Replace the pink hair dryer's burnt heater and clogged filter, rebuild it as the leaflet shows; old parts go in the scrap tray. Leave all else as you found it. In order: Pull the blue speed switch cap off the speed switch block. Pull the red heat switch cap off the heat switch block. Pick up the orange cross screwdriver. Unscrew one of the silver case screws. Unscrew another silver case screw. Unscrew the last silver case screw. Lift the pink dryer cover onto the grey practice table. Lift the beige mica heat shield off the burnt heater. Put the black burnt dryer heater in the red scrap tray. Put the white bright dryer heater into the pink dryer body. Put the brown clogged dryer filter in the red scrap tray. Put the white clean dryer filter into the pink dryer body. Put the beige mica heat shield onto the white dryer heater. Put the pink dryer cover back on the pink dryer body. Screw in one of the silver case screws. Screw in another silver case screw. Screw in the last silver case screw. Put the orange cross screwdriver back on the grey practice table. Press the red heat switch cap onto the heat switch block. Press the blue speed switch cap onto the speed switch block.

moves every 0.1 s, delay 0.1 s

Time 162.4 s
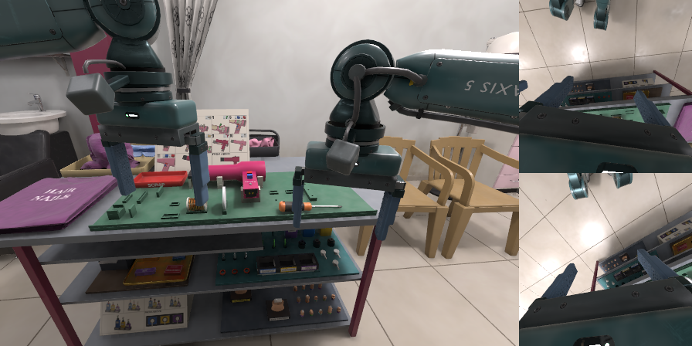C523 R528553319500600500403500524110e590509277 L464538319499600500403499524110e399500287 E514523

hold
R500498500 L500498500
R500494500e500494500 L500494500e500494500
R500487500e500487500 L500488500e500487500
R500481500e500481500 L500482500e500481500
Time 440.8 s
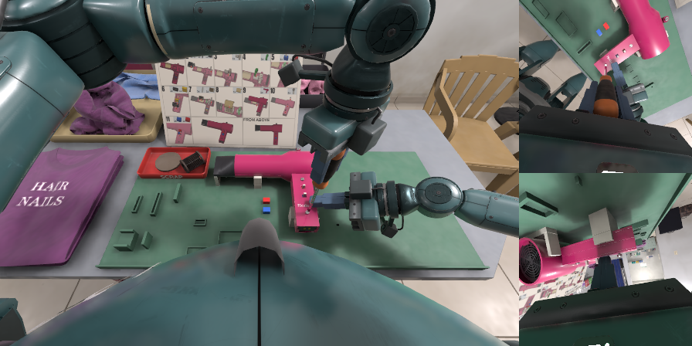C552 R527604314414545524473501404000e629554255 L525571307500600501562499579029e451521313 E500552

L501500502500441501500
L500500503500441500500
L500500503500441500500e499491498
L499500503500441500500
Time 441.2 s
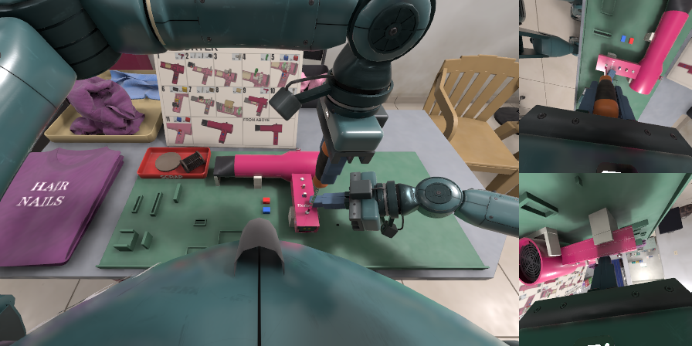C552 R527604314414545524473501404000e629554255 L526571308499600501478499598029e451517312 E500552

L499500502500441500500
L499500502500441500500e498489497
L498499503500440500500
L498499502500440500500
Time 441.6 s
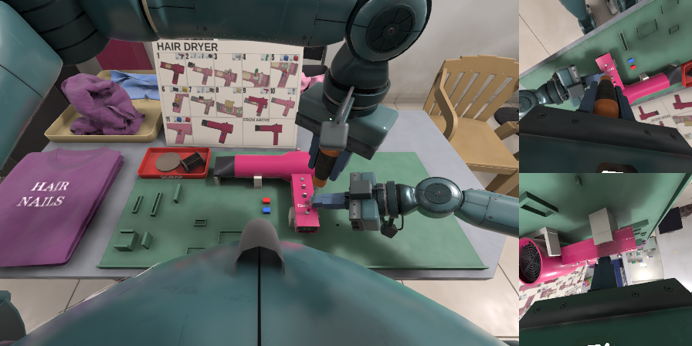C552 R527605314414545524473501404000e629554255 L525571309499600501411499545029e451513310 E500552

L498500501500441500500e498486495
L498500500500441500500
L498500500500441500500
L498500499500441499500e499485494
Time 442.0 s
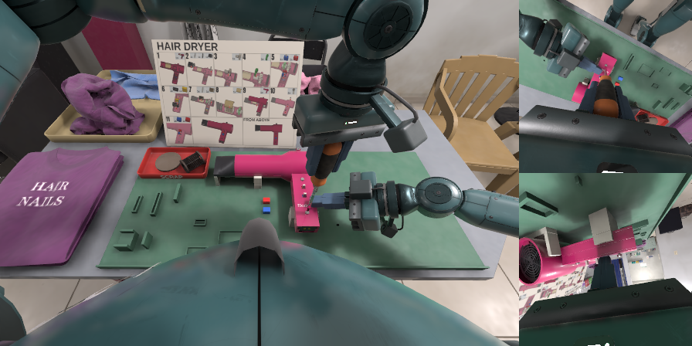C552 R527604314414545524473501404000e629554255 L524571309499600501409500459029e450507309 E500552

L498500499500445499500
L498499499500465500500
L499500500500487500500
hold
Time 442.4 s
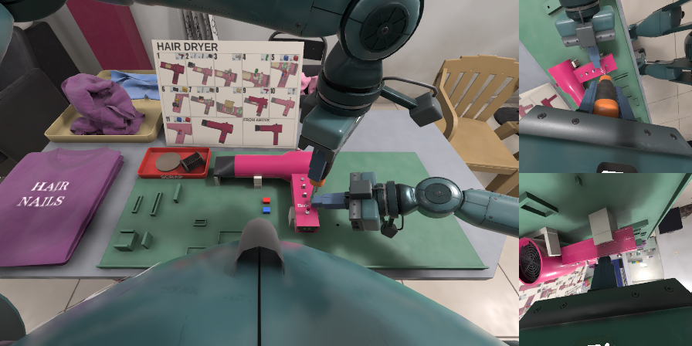C552 R527604314414545524473501404000e629554255 L523571309499600501442501419029e450503307 E500552

hold
L500503499
L501506499499504500500
L501505500500524500500
